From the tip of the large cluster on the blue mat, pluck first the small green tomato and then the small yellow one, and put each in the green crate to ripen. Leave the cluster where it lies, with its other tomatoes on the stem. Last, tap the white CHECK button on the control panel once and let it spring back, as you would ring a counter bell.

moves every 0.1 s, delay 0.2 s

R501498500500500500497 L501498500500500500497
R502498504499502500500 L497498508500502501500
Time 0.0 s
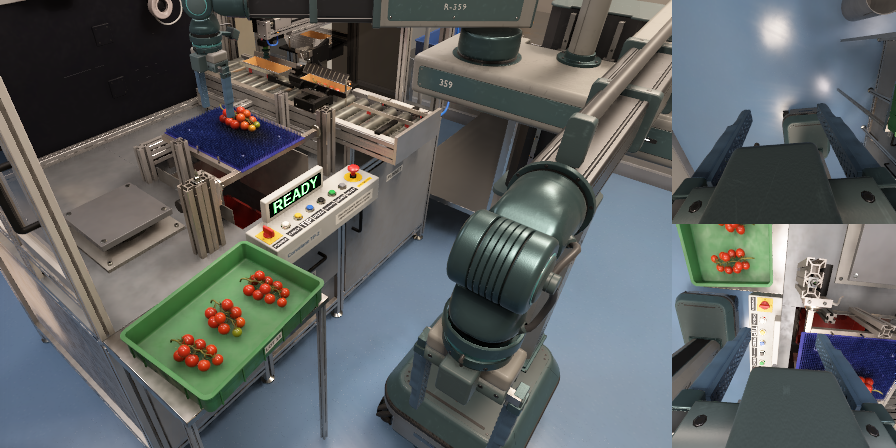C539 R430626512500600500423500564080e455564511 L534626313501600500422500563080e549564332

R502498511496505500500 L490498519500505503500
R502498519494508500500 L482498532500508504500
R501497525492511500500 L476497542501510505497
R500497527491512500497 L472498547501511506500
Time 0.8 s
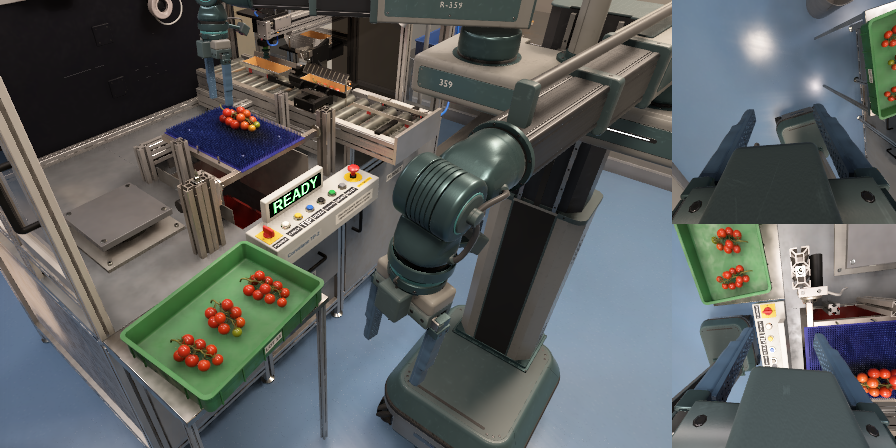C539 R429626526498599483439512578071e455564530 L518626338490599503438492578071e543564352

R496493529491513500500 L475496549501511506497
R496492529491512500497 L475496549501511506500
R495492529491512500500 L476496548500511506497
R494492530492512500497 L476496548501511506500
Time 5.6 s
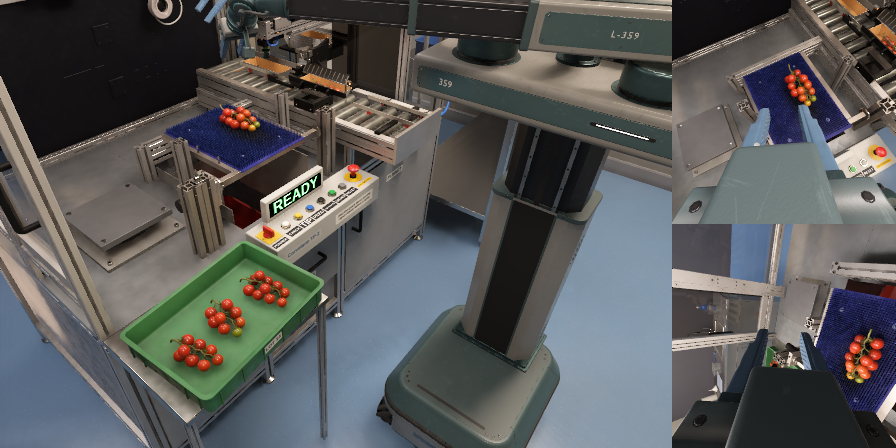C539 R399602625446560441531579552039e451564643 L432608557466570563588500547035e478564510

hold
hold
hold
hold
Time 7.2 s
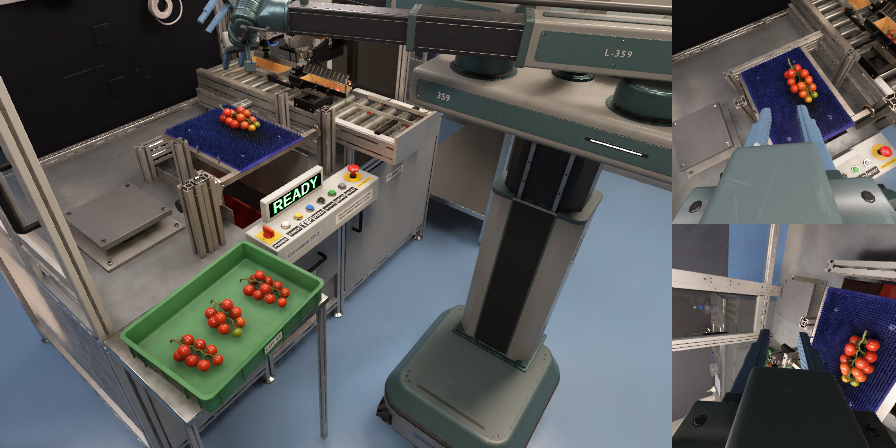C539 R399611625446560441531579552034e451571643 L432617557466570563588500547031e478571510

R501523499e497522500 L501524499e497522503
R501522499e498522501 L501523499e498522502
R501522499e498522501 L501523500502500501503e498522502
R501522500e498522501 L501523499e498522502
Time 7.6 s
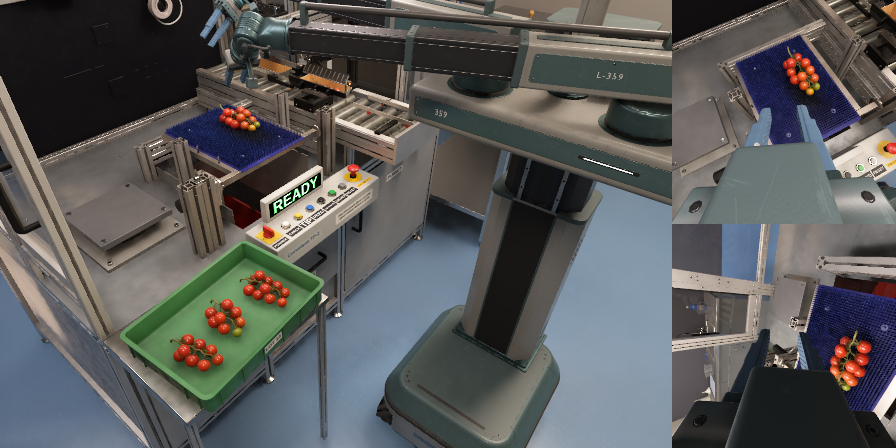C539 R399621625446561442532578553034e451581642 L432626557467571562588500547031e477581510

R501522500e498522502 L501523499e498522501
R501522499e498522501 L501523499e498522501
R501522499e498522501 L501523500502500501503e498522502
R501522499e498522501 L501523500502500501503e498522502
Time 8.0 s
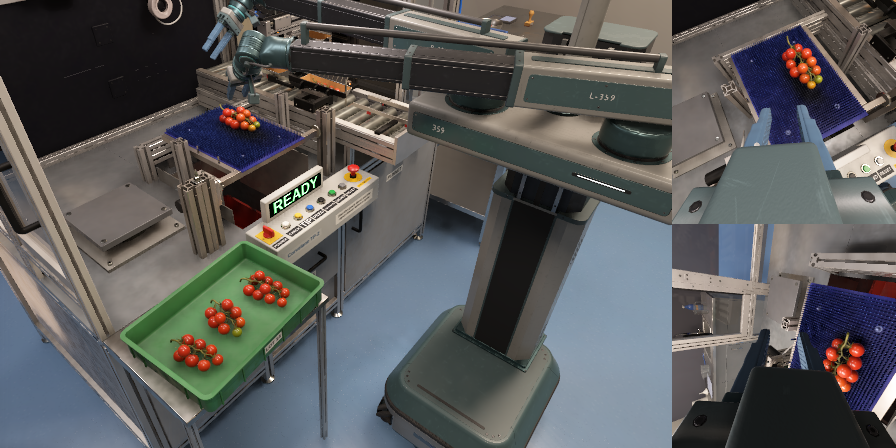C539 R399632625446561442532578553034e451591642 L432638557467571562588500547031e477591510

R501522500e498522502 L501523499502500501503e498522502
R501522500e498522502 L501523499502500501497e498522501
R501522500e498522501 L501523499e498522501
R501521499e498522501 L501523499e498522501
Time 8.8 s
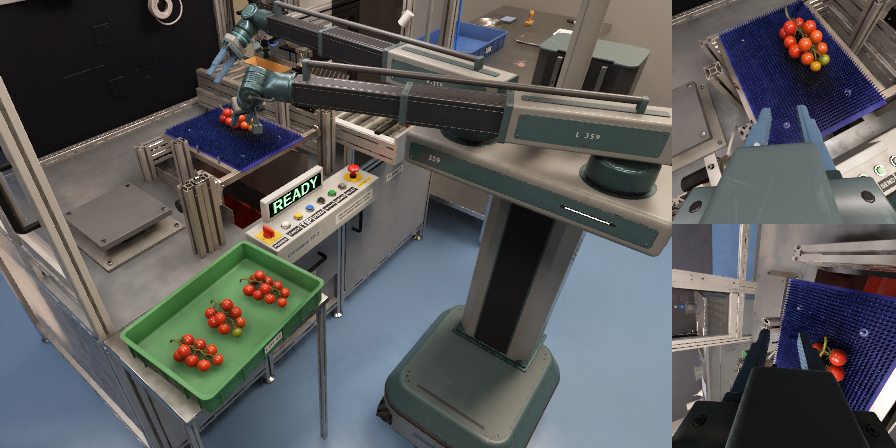C539 R399652625446561442532578553034e451611642 L433658557467571562588500547031e477611510

R501522500e498522501 L501523499e498522502
R501522500e498522501 L501523499502500501503e498522502
R501522499e498522501 L501523500e498522502
R501521499e498522501 L500522499e498522501
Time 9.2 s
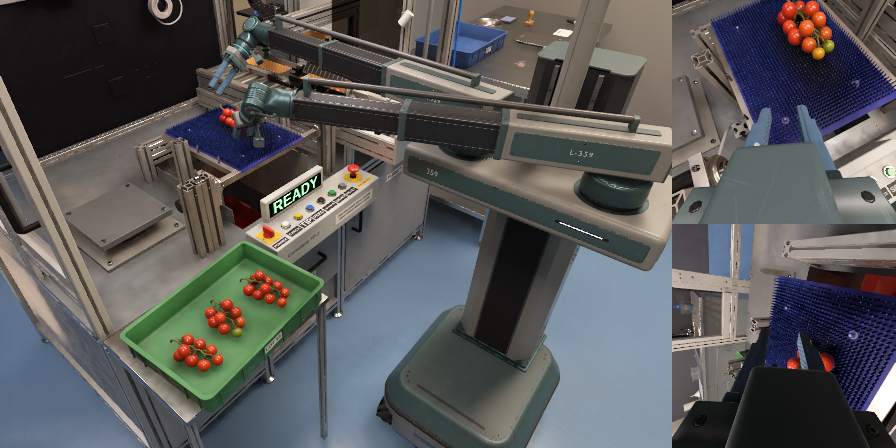C539 R399662625446561442532578553034e451621642 L433668557467571562588500547031e478621510

R501519499e499522502 L500520499e499522500
R501515500e500522503 L501517499501500501503e500522499
R501510500e499516503 L501511500501500501497e500516500
R501505499e498509502 L501506500e499509501
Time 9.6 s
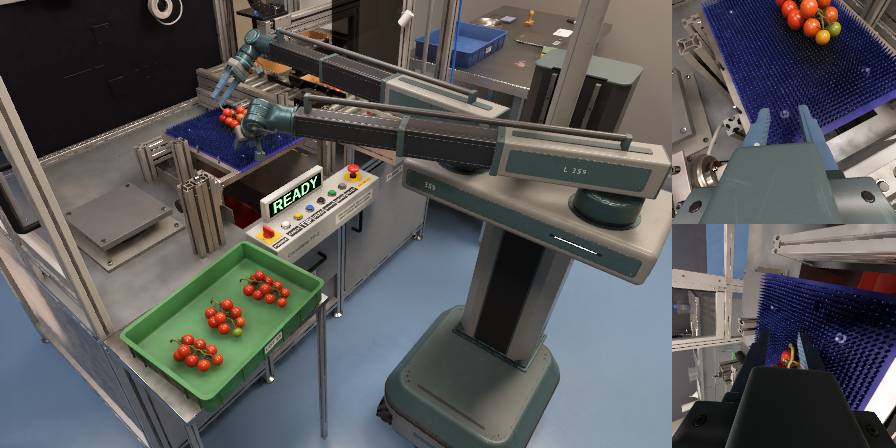C539 R399671625446560441531579553034e451631642 L432677557467570563588500547034e478631510

R501500499
hold
hold
hold
hold
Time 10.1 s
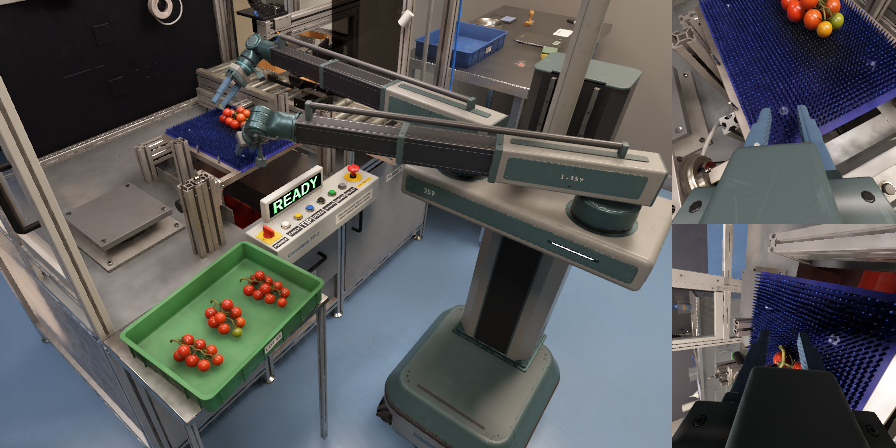C539 R400674625446560441531580552034e451636643 L432680557466570563588500547031e478636510

L501498499500501500503
hold
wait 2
R504499495500498498500 L501498500500499500503
R508501490500495497500 L501498500500499500497
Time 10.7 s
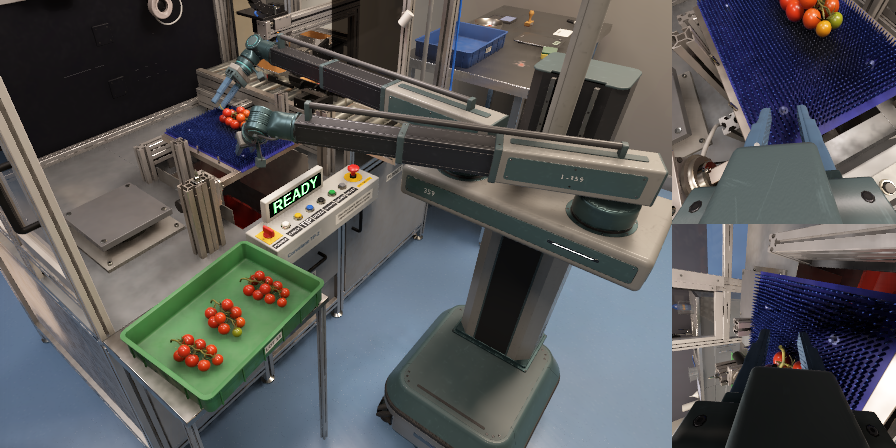C539 R400674625446560441531579552034e451636643 L433680557467570563589500546032e478636510

R510501489500494497500
R510500490500495497500
R507499493500497498500 L500497499500500500507
hold
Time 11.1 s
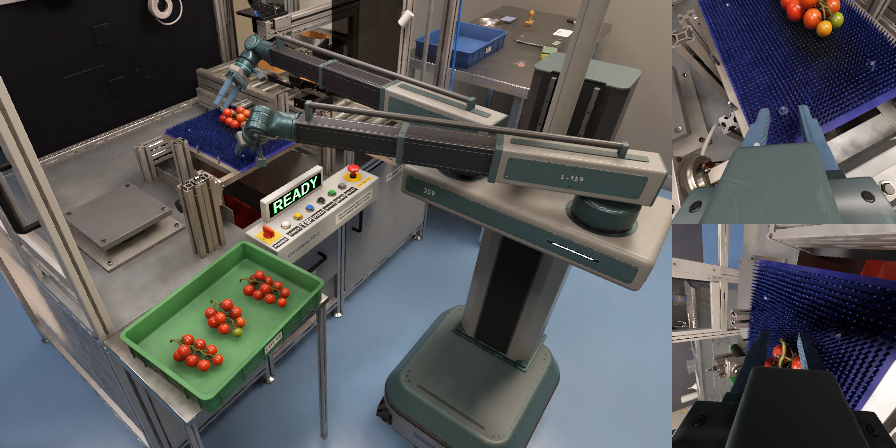C539 R402675622451562438531578554034e450636642 L433680557466570563588500547035e478636510

hold
R501497500500500500472 L501498500
hold
L501498500500501500503
L501497499500500501503
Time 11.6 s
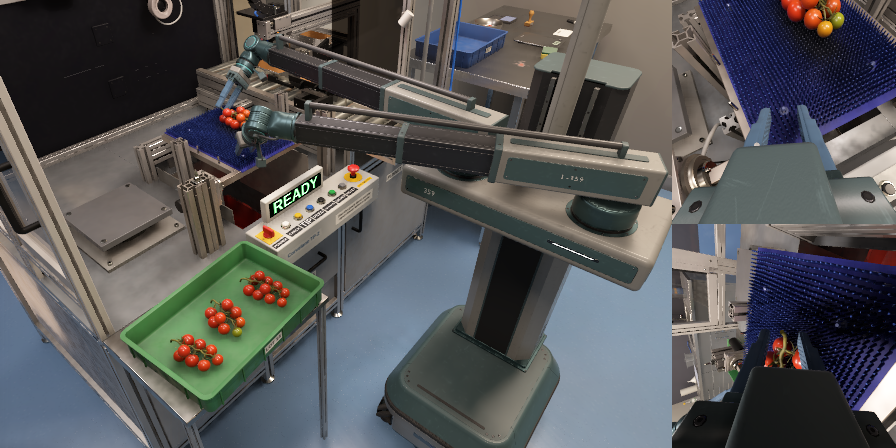C539 R404676621454563437531578555034e450636641 L432680557466570563588500547032e478636510

L501497499500500501497
hold
hold
hold
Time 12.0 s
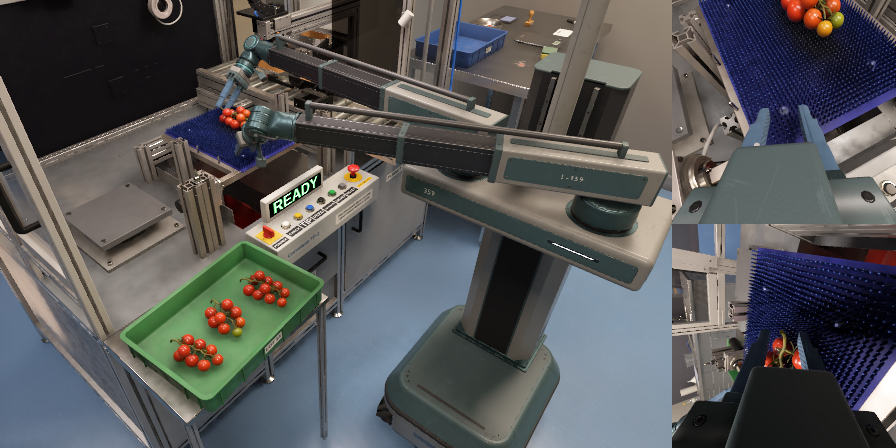C539 R404676621454563437531578555034e450636641 L432680557466570563588500547035e478636510

hold
hold
hold
R500497500500500500497
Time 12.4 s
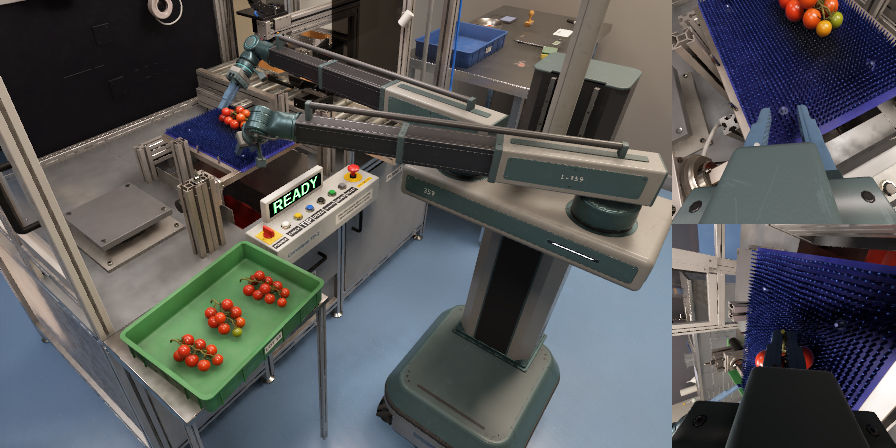C539 R404676621454563437531578555005e450636641 L433680557466570563588500547032e478636510

hold
L501498500500500500503
R501496499500500500507
hold
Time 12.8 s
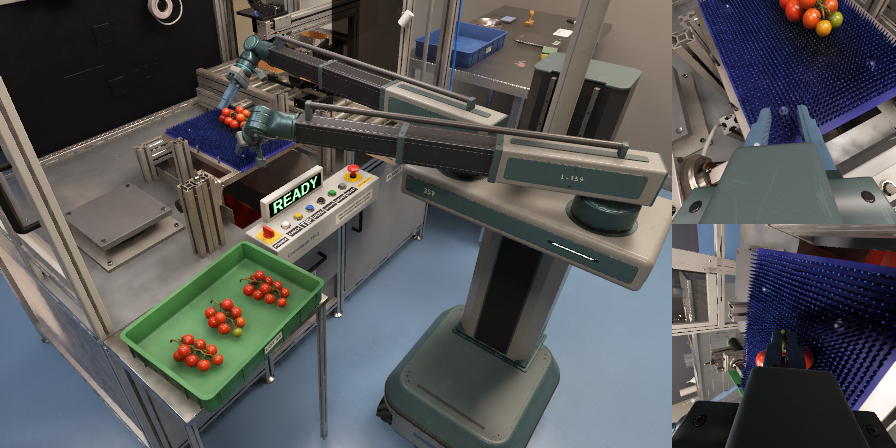C539 R403676621454563437531577555004e450636641 L433680557466570563588500547032e478636510

hold
L500497499500500500503
L500497499500500500497
hold
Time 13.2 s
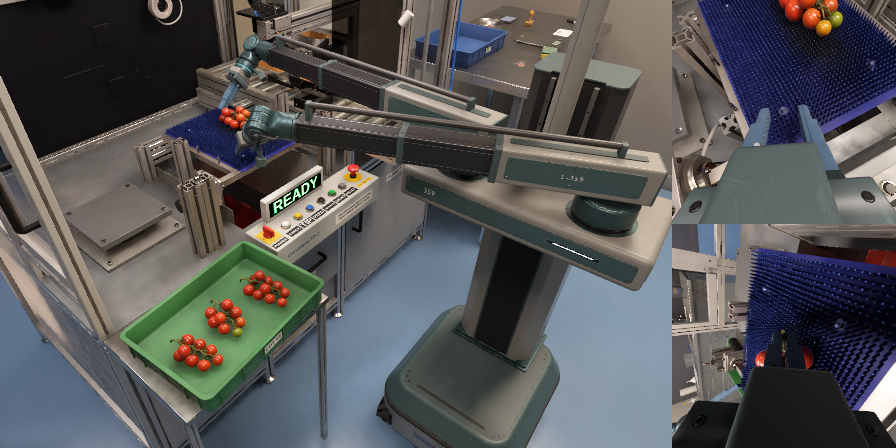C539 R403676621454563437531578555004e450636641 L433680557466570563588500547035e478636510

hold
hold
R503497502500504500500
R505497505500508500500
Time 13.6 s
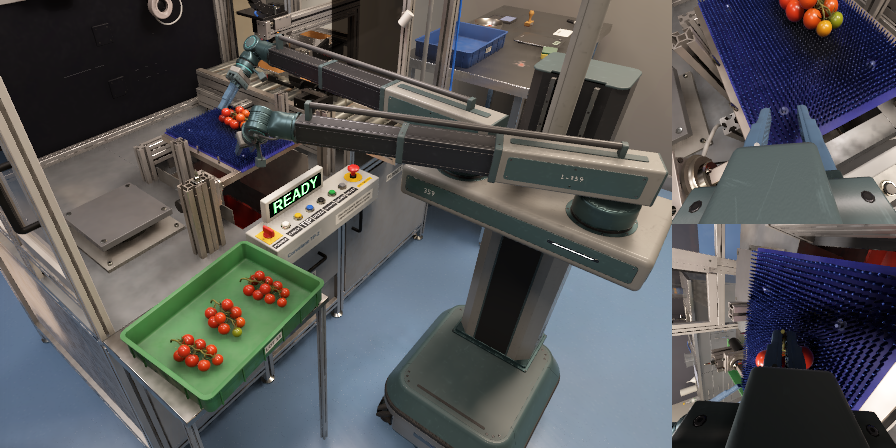C539 R403676621454563437531578555004e450636641 L432680557466570563588500547032e478636510

R509497507500511500500
R511498509500513500500 L501498500500500500503
R513499509501514500500
R513501508501515499500
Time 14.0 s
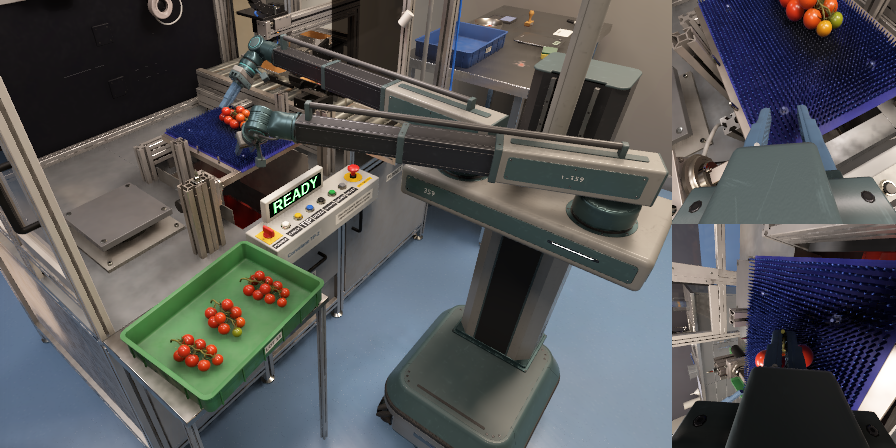C539 R405675622448562442536578551004e455636640 L432680557466570563588500547032e478636510

R514502507502515499500
R514500504501515500500 L501498500500500500497
R516498501500515500500
R515497499500514500500
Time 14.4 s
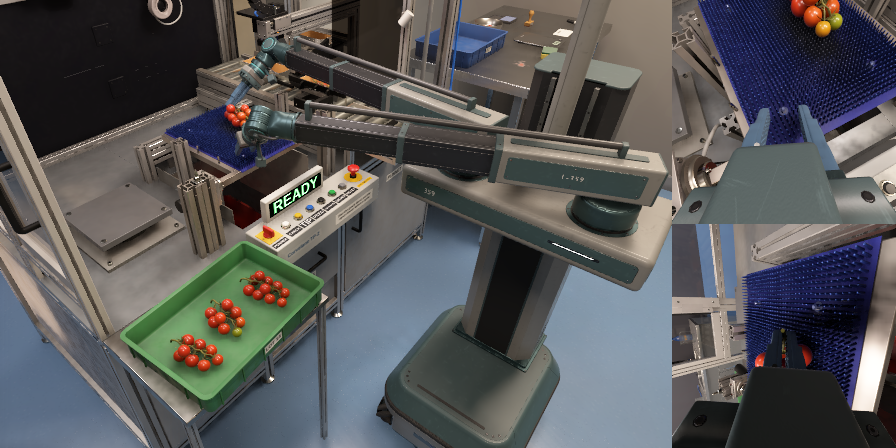C539 R410676626436562455546578542004e466636635 L432680557467570563588500547035e478636510

R515497496500514500500
R515497494500515500500 L500498499
R515497490500514500500
R514496487500513500500
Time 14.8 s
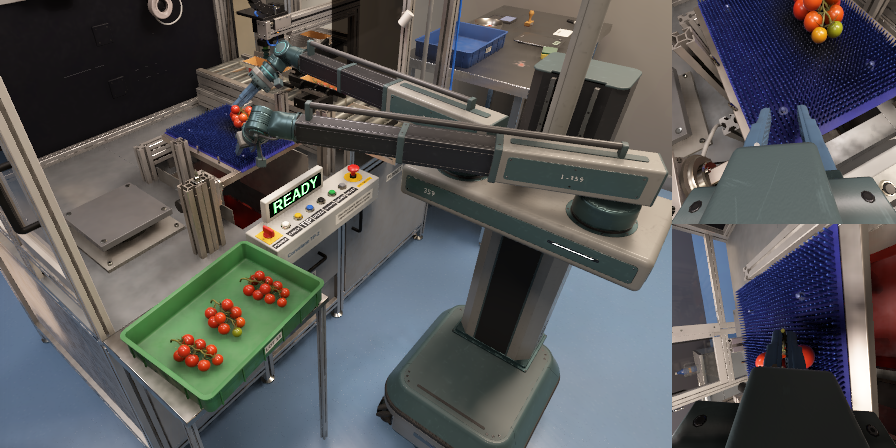C539 R415676626429563468554578533004e478636625 L433680557466570563588500547032e478636510

R512497484500511500500
R510497482500509500500 L501498500500500500503
R507497481500507500500
R505497480500505500500
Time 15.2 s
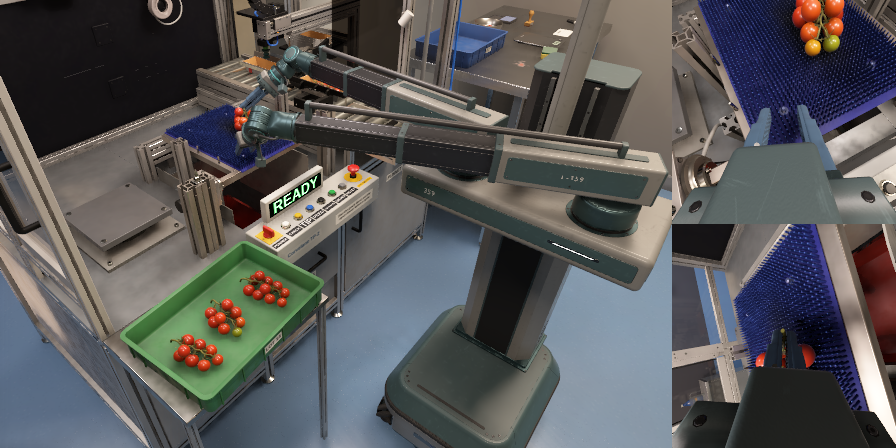C539 R421676622424563483559578521004e487636611 L432680557466570563588500547032e478636510

R503497479500503500500 L501497499500500500497
R503497480500502500500
R502497482
R501497486
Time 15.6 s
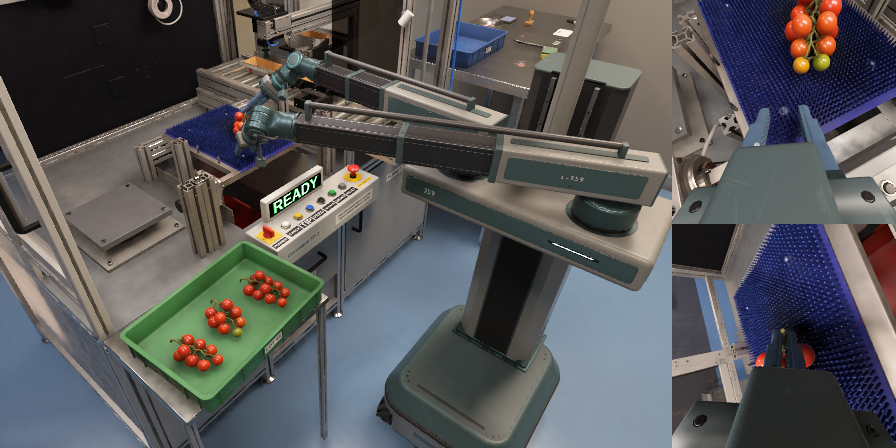C539 R423676614423563490561578516004e490636600 L432680557467570563588500547035e478636510

R500497492
L501498500500500500500
hold
hold
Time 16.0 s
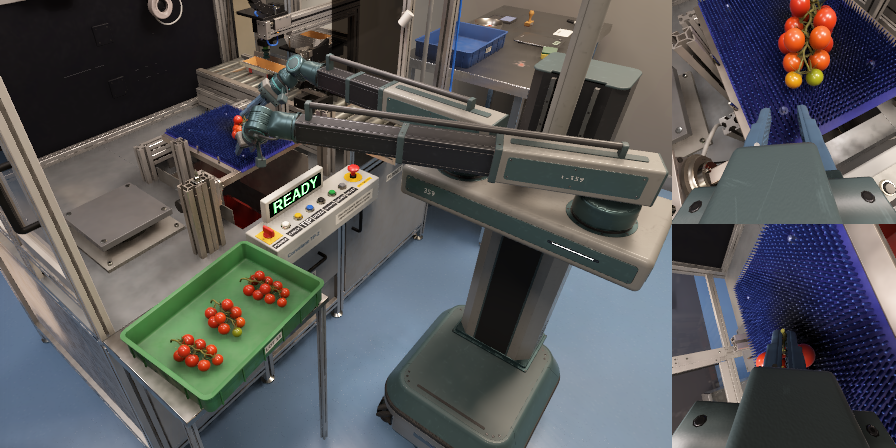C539 R424676607423563491561578515004e491636594 L433680557467570563588500547032e478636510

hold
L501498499500500500503
hold
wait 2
R503497500500503500500 L502497501501501500497
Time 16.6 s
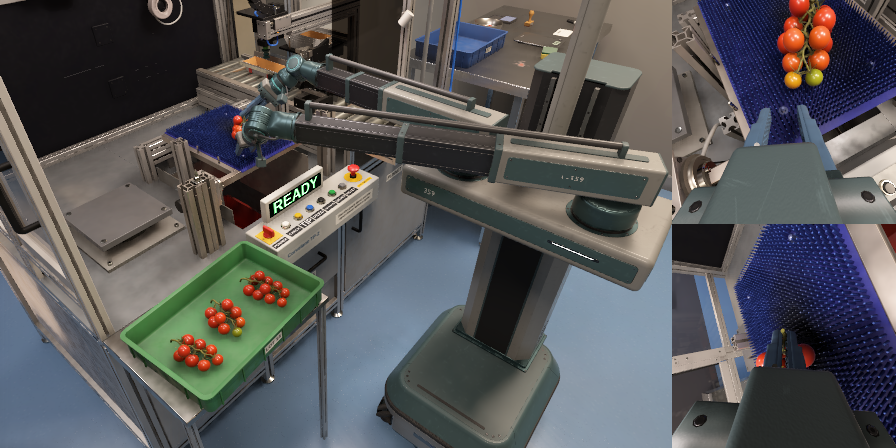C539 R424676607423563491561578515004e491636594 L433680557467570563588500547032e478636510

R505497500500505500500 L505497502
R508497500500506500500 L507497502500502501500
R509497501500507500500 L509497503500503501500
R509497501500508500500 L509497504501503500500
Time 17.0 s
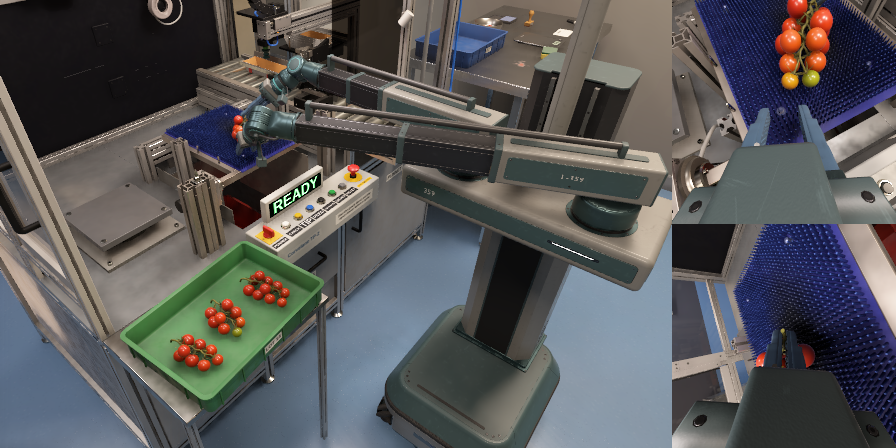C539 R425676607422563495562578512004e492636593 L434680557467570564589500546032e478636510

R508497499500508500500 L508497504501502500500
R507497498500507500500 L507497503501502500500
R506497497500505500500 L506497502
L504498500500501500503
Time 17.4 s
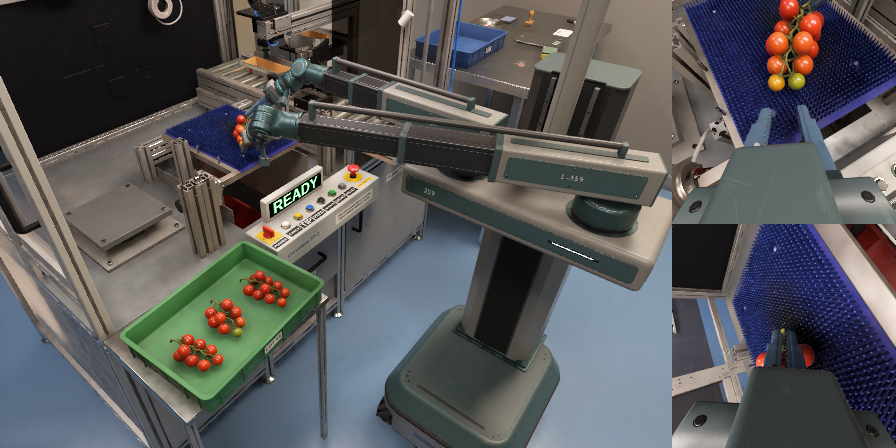C539 R428676607422563504563578505004e496636588 L437680559470569566591500542032e480636511

hold
hold
hold
L501498500500500501497
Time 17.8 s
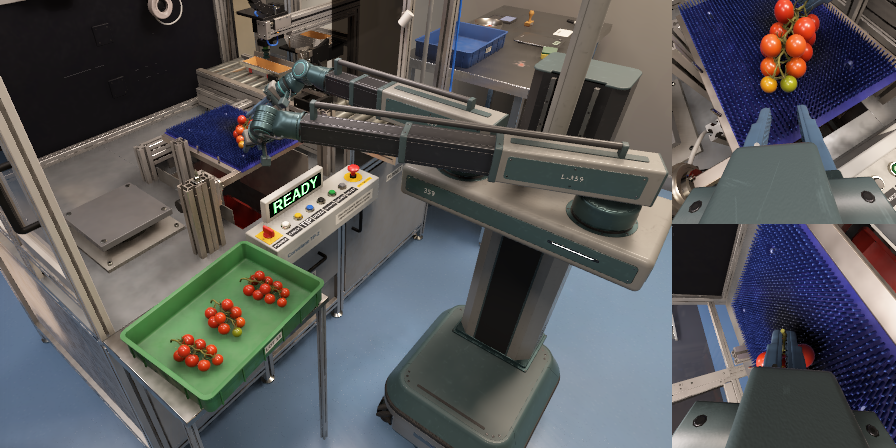C539 R429676607422563507563578503004e497636585 L438680559471569566591500541032e481636511

hold
hold
hold
L500498499501500500507
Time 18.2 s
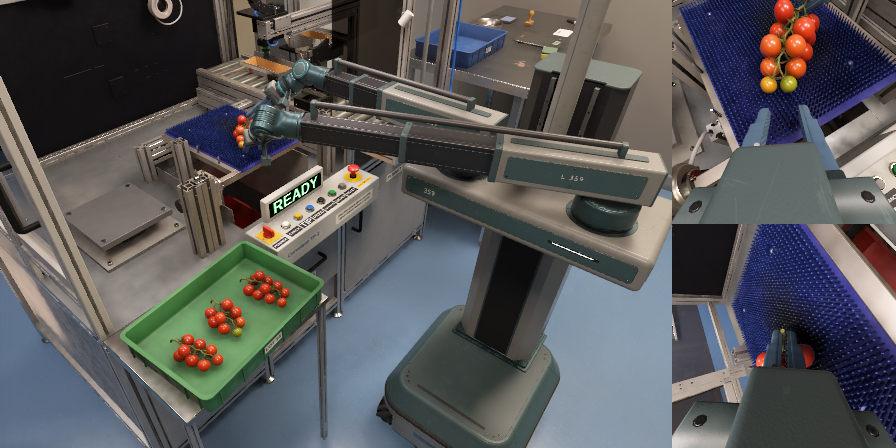C539 R429676607422563507563578503004e497636585 L438680560470569566591500541035e481636511

L501498500500499500490
L501500504499497499500
L502501509499494499500
L502501511498492499500
L502501511498492499500
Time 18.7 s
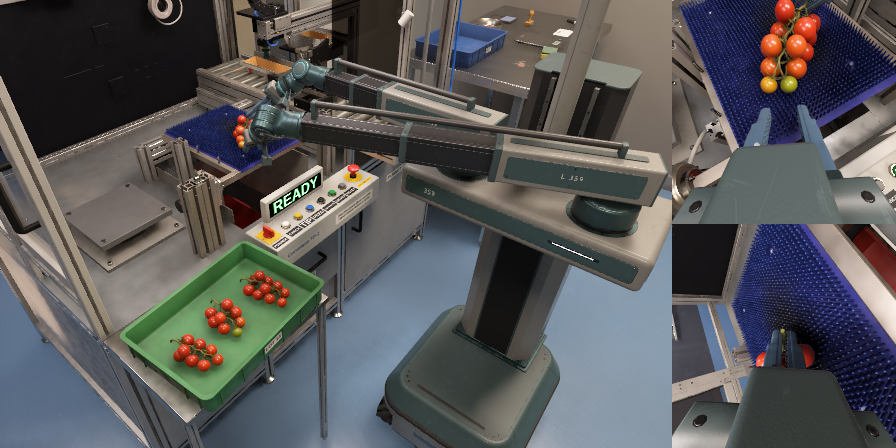C539 R429676607422563507563578503004e497636585 L438680560469569565590500543032e481636512

L500501510498495499505
L498500508
L498500507499500500500
R501497499 L499500505499500500500
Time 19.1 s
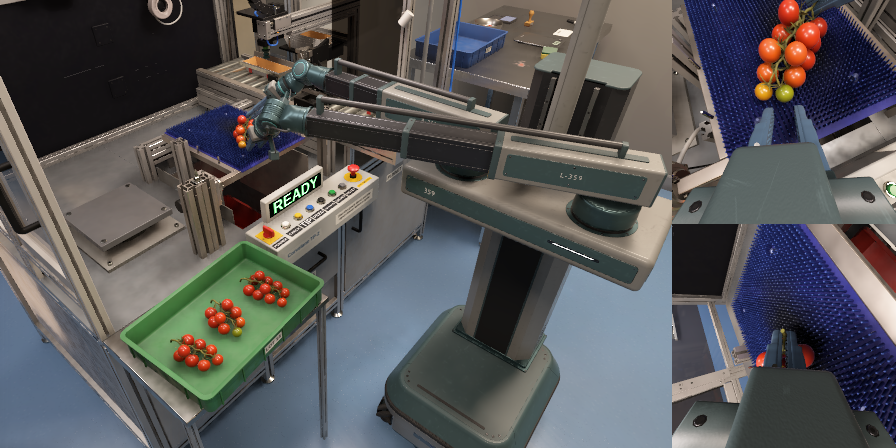C539 R429676607422563507563578503004e497636585 L438681565464572560586500552025e484636519

R502497496 L500500502499500499500
R502497493 L501499500
R503497492
R503498492
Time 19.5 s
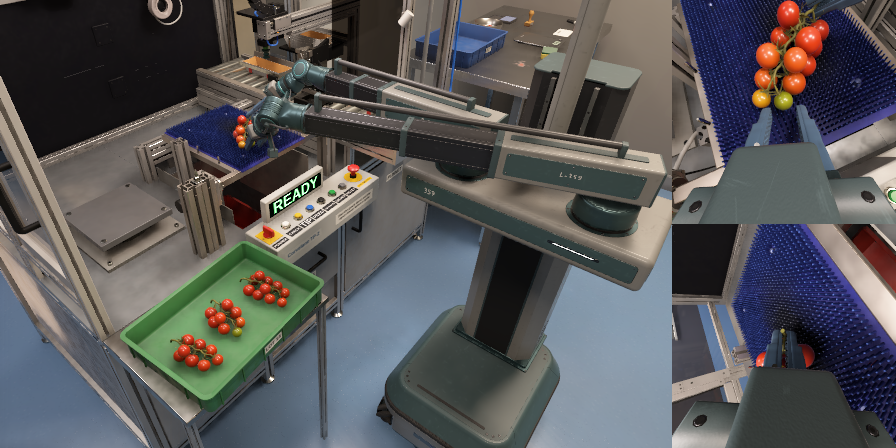C539 R429676606422563507563578503004e497636585 L437682567465573558585500552030e483636522

R503498492
R502498492
R502497492
R502497493
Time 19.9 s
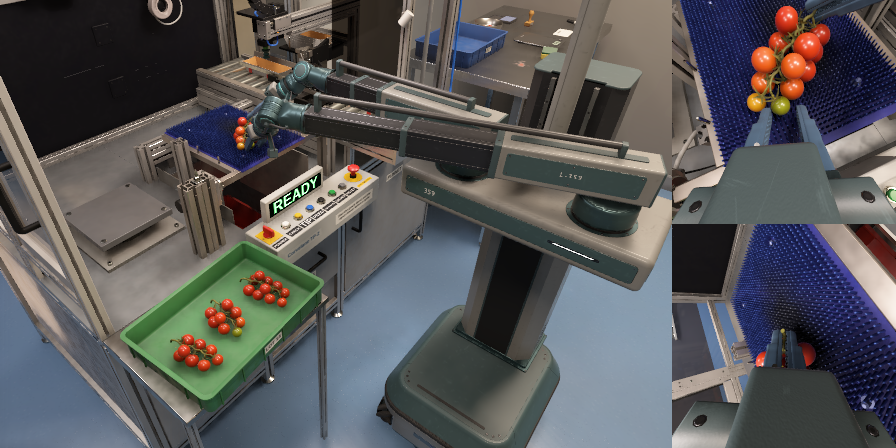C539 R430676604423563507563578503004e498636582 L437682567465573558585500552030e483636522

hold
hold
hold
L501498500500500501497
